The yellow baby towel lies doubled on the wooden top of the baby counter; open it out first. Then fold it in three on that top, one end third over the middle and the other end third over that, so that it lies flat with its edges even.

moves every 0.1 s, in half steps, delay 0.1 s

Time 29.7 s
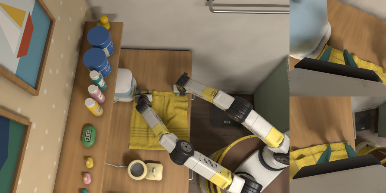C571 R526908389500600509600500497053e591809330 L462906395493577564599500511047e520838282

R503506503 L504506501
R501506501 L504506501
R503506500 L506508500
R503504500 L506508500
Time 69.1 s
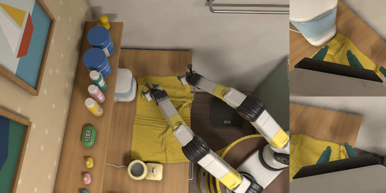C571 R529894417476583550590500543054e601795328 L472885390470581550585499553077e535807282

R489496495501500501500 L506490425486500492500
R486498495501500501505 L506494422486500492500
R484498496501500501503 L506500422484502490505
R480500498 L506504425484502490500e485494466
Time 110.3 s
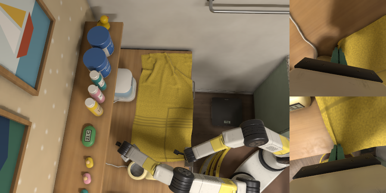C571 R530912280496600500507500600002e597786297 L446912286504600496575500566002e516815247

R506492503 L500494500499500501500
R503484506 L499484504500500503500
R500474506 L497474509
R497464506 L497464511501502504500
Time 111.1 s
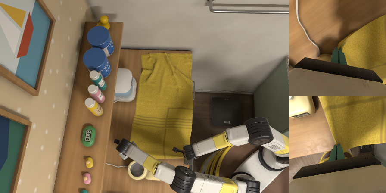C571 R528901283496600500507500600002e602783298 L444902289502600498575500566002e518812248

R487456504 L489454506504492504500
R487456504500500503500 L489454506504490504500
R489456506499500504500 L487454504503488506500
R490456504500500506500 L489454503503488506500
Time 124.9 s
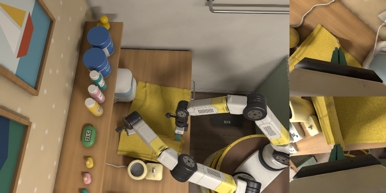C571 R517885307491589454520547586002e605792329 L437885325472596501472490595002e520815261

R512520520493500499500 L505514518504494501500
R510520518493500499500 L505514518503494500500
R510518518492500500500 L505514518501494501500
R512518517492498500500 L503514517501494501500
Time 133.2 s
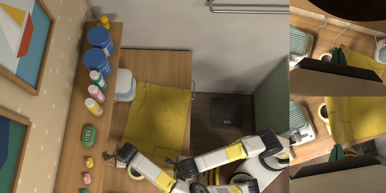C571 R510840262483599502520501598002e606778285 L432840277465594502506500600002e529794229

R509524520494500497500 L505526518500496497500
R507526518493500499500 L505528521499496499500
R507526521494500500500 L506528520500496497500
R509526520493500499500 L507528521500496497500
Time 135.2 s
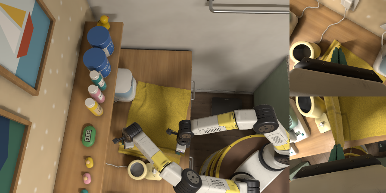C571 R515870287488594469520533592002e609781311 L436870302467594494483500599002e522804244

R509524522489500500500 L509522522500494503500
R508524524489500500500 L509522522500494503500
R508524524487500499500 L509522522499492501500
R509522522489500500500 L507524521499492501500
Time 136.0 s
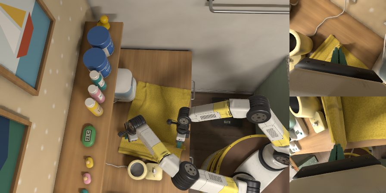C571 R517881297490588454520547586002e607788325 L438882312465593490473500596002e521809252

R507524521490500502500 L510522524500494503500
R507522521490500499500 L509524522500494503500
R509524522490498499500 L506524523500494503500
R509524522490498502500 L505524521500494503500
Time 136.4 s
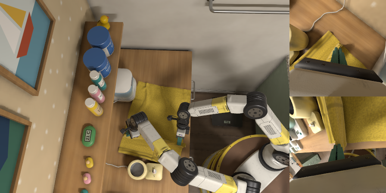C571 R518887301491584447520554582002e606793331 L439887317464593488468500595002e520812257

R510524521490500502500 L507522521499494501500
R509522520492500500500 L509520520499494501500
R507518515493500499500 L509514517500496503500
R504514513494500500500 L506512511
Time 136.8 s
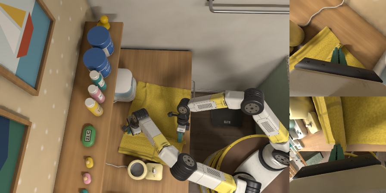C571 R520892306490580441519559578002e606798337 L440893322464592486464500593002e519816262

R504508507 L504508507501498501500
R503504506497500500500 L504504504
hold
hold
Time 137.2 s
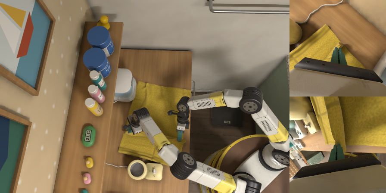C571 R520894308491579439519561577002e605801340 L441895323464592486463500593002e519817264

hold
hold
L503498500
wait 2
R504492496503500500500 L501492496
R501486490506500500500 L500484489500502500500
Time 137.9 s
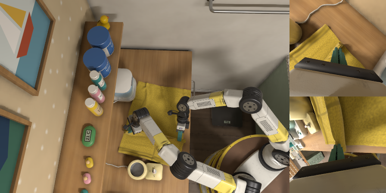C571 R520894308491579439519561577002e605801340 L441895323464592486463500593002e519817264

R500474483510500501500 L498472479501506499500
R500464477511500500500 L497464472500508497500
R498460473514500500500 L495460468500508497500
R498460473514500500500 L495460468501508499500
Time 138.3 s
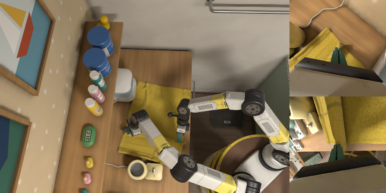C571 R519889305490583445519556580002e606796335 L440890319464592487467500594002e520813260

R497460472514500500500 L495460465501508499500e498488468
R495458470513502501500 L495458465500510497500
R497458469513502501500 L496460463500510497500
R498458470514500500500 L498458465501508499500
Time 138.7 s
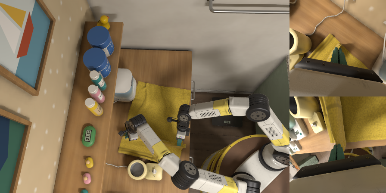C571 R518880298490588454520547586002e607789326 L438881312465593490474500596002e520809252

R497458469514500500500 L495460465500508497500
R495462468513500501500 L494460463500510497500
R495462468513502501500 L495462462500508497500
R495462468513502501500 L496460463501508499500
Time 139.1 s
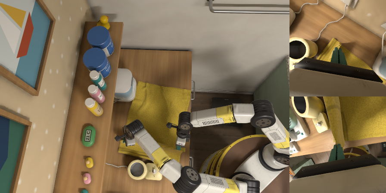C571 R516872291489592463520538590002e609783317 L436873304466594493481500598002e522805246

R495462468513500501500 L495460462500510500500
R494464466513500501500 L495462462499510499500
R495466465513500501500 L495462462500508497500
R494466463514500503500 L494464461500508497500e498502479
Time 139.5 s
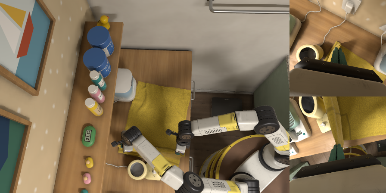C571 R515864284488595472520530593002e609780309 L435864295467594496488500599002e524801240

R495464462514502503500 L492462459500508500500
R494464461513502501500 L494464461500508500500
R495466462511500503500 L495464462500508497500
R498468465511500503500 L495468468500508497500
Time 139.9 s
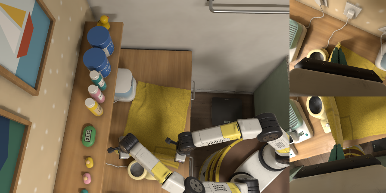C571 R513856276487597482521520596002e609778300 L433856287468595498494500600002e525799234

R500476475509500503500 L498476476500506500500
R501486484506500500500 L501484484
L501496496
R503502500 L501506501
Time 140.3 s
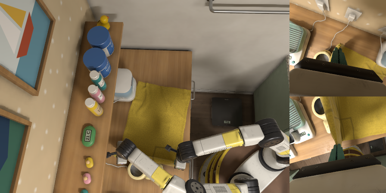C571 R512851270485598488520514597002e609777295 L432851281469595500498500600002e526799232

R504508504 L506514506500498500500
R504512507499500501500 L507518507
R504516513497500500500 L507524510500496500500
R507520515496500501500 L506528514500494500500
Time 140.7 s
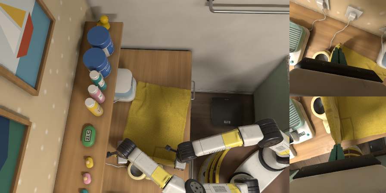C571 R512853271485598488520515597002e608777296 L432855282469595499497500600002e525799232

R507522518494500500500 L506530520500494500500
R507522521493500499500 L509526520500494503500
R509522522490500499500 L507524521500496503500e492514509
R512522522490500499500 L509522522501496501500
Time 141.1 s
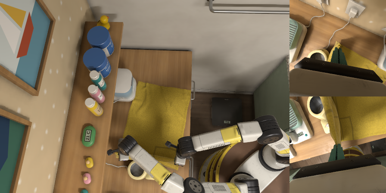C571 R512858275486598484520519596002e609778299 L432861286469595497492500600002e524800234

R510522524490498499500 L509522522500494500500
R509522522490498499500 L510520524499494501500
R509524522490500499500 L510522524500496503500
R510524521490500499500 L509522522500496503500
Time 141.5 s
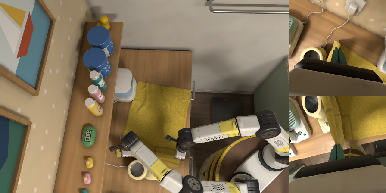C571 R514864280487596476520526595002e609779305 L434867291468595496488500599002e523802237

R509524522490500499500 L509520522500494503500
R508524524490500499500 L509520522500492503500
R509522525490498499500 L509522522501494501500
R510522524490498499500 L509522522500494500500
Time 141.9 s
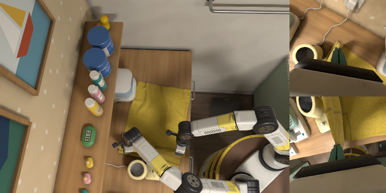C571 R515869285488594469520533592002e608781311 L435872296467594494484500599002e523803240

R507522521489500500500 L507522521499492501500
R507522521490500502500 L508520524500492503500
R509524522492500500500 L507520521500494503500
R509524522490500499500 L507522521500494503500
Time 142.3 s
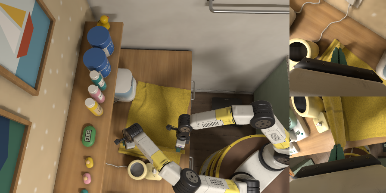C571 R516875290489592462520540590002e608784318 L436878302467594493479500598002e521805244

R507524521490498499500 L507522521500492503500e491522521
R506524523490498499500 L507522521500492503500
R508524524489500500500e495528540 L507522521500494503500
R509522522490500502500 L509522522500494503500
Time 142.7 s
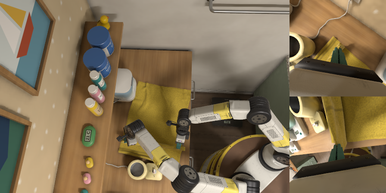C571 R517880296490589455520546587002e606788324 L437883306466593491473500596002e520808248

R509522522490500502500 L507522521499494501500
R507524521490500499500 L507522521499494501500
R507524521490500499500 L507522521500494503500
R507522521492498500500 L509522520500494503500
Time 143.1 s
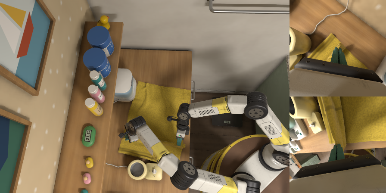C571 R518886301490585448520552583002e606793331 L438888311465593488469500595002e519811253

R507524521490498502500 L509520520500494503500
R509524520490500502500 L507520521500494503500
R507520518492500500500 L506518517
R507516515494500500500 L506512514499496501500
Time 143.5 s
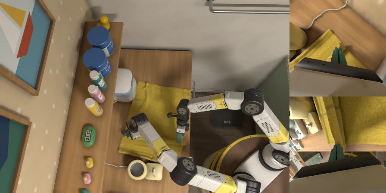C571 R519892305490581442519558579002e606799338 L439894316464592487465500594002e519814258

R507512510494500500500 L504506510
R504506507 L506504506500498503500
R503502503
hold
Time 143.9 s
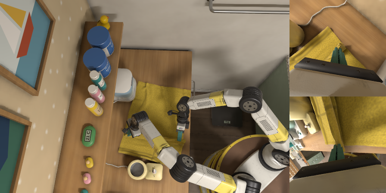C571 R519894308490579439519561577002e605802341 L439896319463592485463500593002e519816261

L503498500
hold
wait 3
R506504503 L504502504500498500500
R507508507497498500500 L504506510
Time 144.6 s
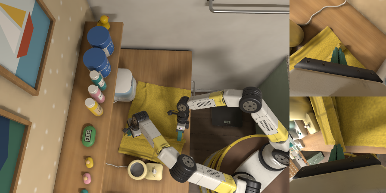C571 R519895308490579439519561577002e605802341 L440896319463592485463500593002e519816261

R507512510493498499500 L506512514499496501500
R507516513493500499500 L505514515
R507516515494500500500 L506514517500496503500
R509516514493498502500 L506516517500496503500
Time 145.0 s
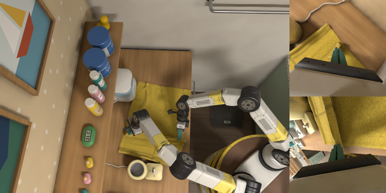C571 R520898310491577437519564575002e605805343 L440899322464592484461500592002e519818264

R507516513492498500500 L506516517500496503500
R504518513493500499500 L507514518
R504518513494500500500 L507514518500498500500
R506518511 L507514518500496500500e498530523
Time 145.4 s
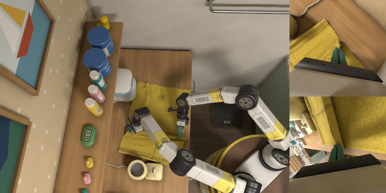C571 R521902314492573433519568571002e604811347 L441903326463591483459500591002e519821269

R507518513497500500500 L507514518
R507518513496500501500 L507514515
R506516511 L506510514500498503500
R506510508497500500514 L504506510501498501515
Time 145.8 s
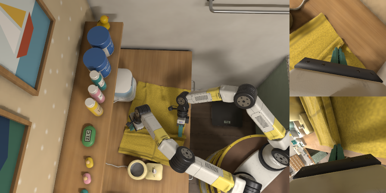C571 R522906317492571430518570569002e604815350 L442907330463591482457500590002e519826272

R504502504500500500507 L504502507500500500507
R503494500500500500514 L503498506500500500514
R501490499
R501490499500500500510 L501498501500500500522
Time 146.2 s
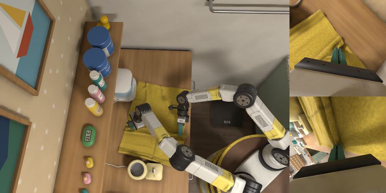C571 R522907318492571430518570569014e604816351 L442908332463591482457500590002e519827274

R503490497 L503498503
R504492499500500500525 L504496501500500500509
R503492500 L504496501
R503492500 L503496503
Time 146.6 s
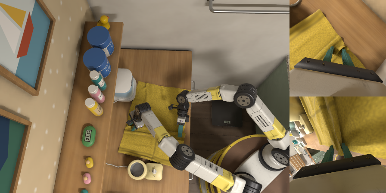C571 R522906318492571430518570569033e604815351 L442908332464591482457500590033e519828275

R503494500
R503496500
L504498499
hold
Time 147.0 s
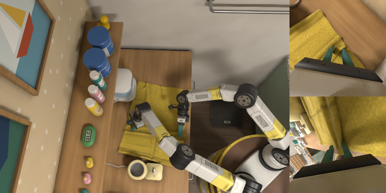C571 R522905318492571430518570569033e604815351 L442908333464591482457500590033e519828276

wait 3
R503494500 L504494499
R504486504503500500505 L504488499500498500505
R504478510506500500500 L504478496501496499500
R504474510507502498508 L506470494501494499508
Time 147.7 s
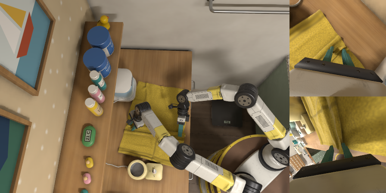C571 R522903319492572431519569570033e605814350 L442906333464592482456500590033e520828276

R503470511513504496500 L507468493504488496500
R502470510518506493509 L511468494504482493516
R497478503520512488500 L513474493504482493500
R494488494518518484507 L514484494504482493523
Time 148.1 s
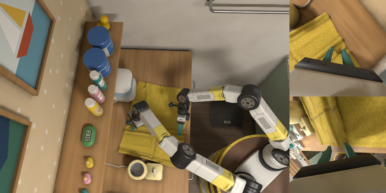C571 R522897321492579439524561576049e606807346 L444900332470593481447500585037e520826276

R493492493517520483500 L511490491504482493500
R491494495515522484506 L513492493504484493506
R491496495512522484500 L511492494506484494500
R490496493512522484506 L513494496506484494507
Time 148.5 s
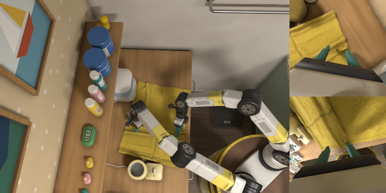C571 R519896320494587450544547577062e603801337 L445898330477596481436500577062e521828278

R489496495511524486500 L513496496506486494500
R490496493511526486506 L511496494504486496505
R491498495511526486500 L511494494504486496500
R490498493510524487506 L514496494504486496506
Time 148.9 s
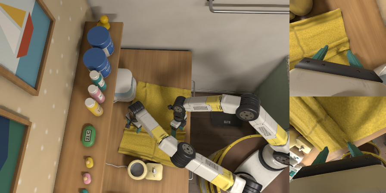C571 R516895318496591459563534570074e600798330 L447897330483597483428500569074e520829278

R490498493510526487500 L511496494504486496500
R491498492511526488504 L511496494507486496505
R493498493511526488500 L510496493507486496500
R494498494510526490505 L508496491507486496504
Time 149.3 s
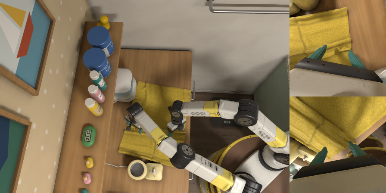C571 R514895317498594467578522558084e596797323 L449897329488598485421500561085e520828277

R494500494511526491500 L510500493507484496500
R494502494511528491504 L511500491507484496505
R493502493511528491500 L511500494507486496500
R494504494510528493504 L510500493507484496504e491512489
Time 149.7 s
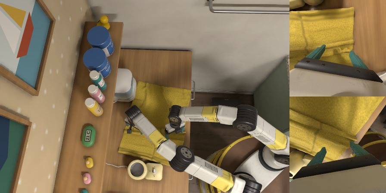C571 R512896315499597475590512541093e594796316 L450897327493599489414500551094e519827273

R496506496510528493500 L510502493507484496500
R496508496511528494504 L508504491507486496503
R494508494510528496500 L510504493507486498500
R496508493510528496503 L511504494507486498504
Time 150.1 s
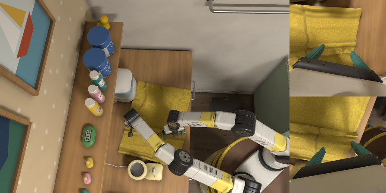C571 R510897314499599483598505522101e591796310 L451898326497600494409500541101e517827269

R496508496510528496500 L508506494508486497500
R494508494508528497503 L507508493508486497500
R494510494508528497500 L505510491508486497500
R497512494508528497500 L508510491507486498504
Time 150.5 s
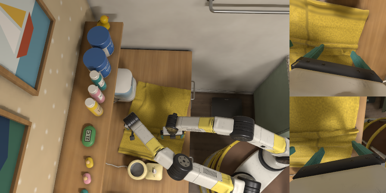C571 R508900313499599490600501500107e589797304 L452900325499600500405500530105e515825263

R497510494508526500500 L507508493507488498500
R499506496506520500500 L507506496506490497500
R499504499503514500500 L504506496504492499500
R499504499503508500500
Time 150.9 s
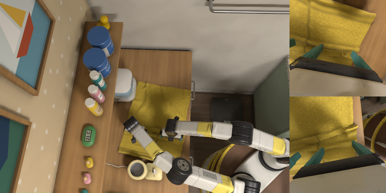C571 R507902312499600495598500482107e587798299 L453902323501600504402500522109e515824258

hold
L504498499
hold
hold
hold
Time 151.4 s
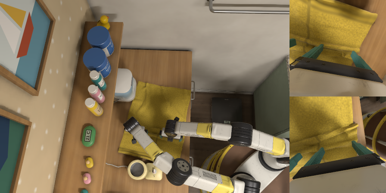C571 R506902312499600496598500480107e586798298 L453903323501600505402500521109e514824257

R504502501 L503502500
R503508503 L501506499
R503512503 L503510497
R504510501501502501500 L503510497499498501500
R504508501 L501508499
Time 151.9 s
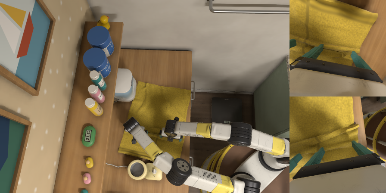C571 R506904313499600496598500480107e586799298 L453904323501600505402500521109e514824257

R503508503 L501506499
R503510503501500499500 L500508497
R504510501 L500508497
R504508501 L501508499
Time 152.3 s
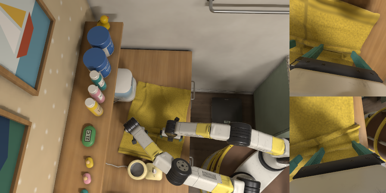C571 R507907313499600497598500479107e585800298 L453907323500600504402499520109e514825257

R504508501 L503510497497500500500
R503508503501500501500 L503510500
R503508503503500500500 L503506503
R504506501 L504504504
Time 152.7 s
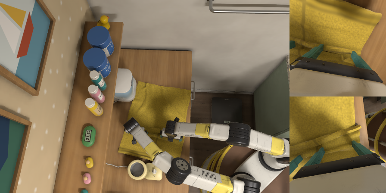C571 R507909314499600498598500479107e585800298 L452909323501600503402500520109e513827258

R504504501503498500500 L504504504
R504504504 L506502506
R503498500500500500500 L504498499
R504500499 L501500496
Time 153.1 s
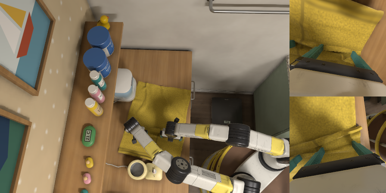C571 R507910314499600499598501480107e584801297 L452910324501600503402500520109e514828259

hold
hold
hold
hold
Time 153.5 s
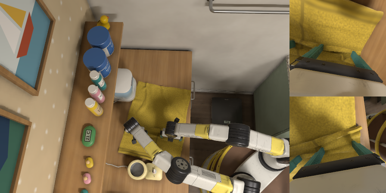C571 R507910314500600499598500480107e584801297 L452910323501600503402500520109e513828259

hold
R501498501 L506498500
R500498503503500500500 L509496503501500501500
R501498504 L509496505
R504498507 L506496508
R506498511 L506496511
